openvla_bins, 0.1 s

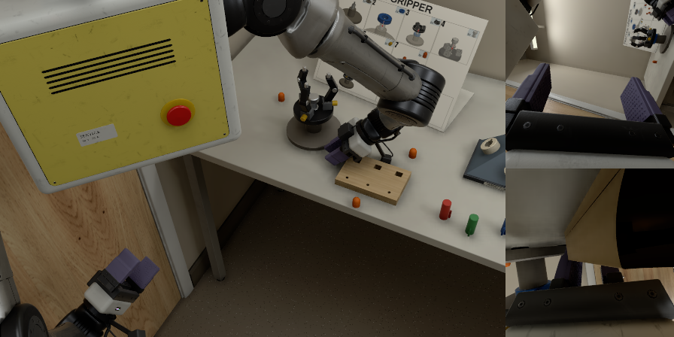R 207 -38 1475, -69 47 55, -3 74 -68, 25. L -214 179 1075, 65 -75 10, 18 29 94, 94. Base. Camera 1100, -9 -67 -73

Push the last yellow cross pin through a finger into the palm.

128 128 128 128 128 128 69 128 128 128 128 128 128 255 128 128 128
